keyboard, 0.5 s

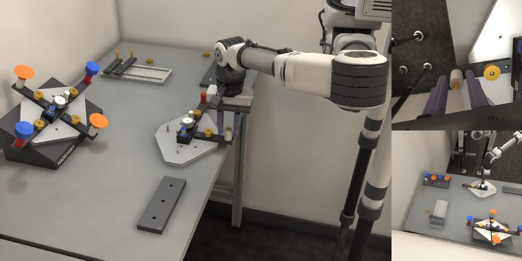R 80 662 978, 0 100 1, -97 0 22, 29. Base. Camera 1573, 0 56 83, 100 1 0

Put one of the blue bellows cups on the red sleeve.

> d1 r30 w57 z26
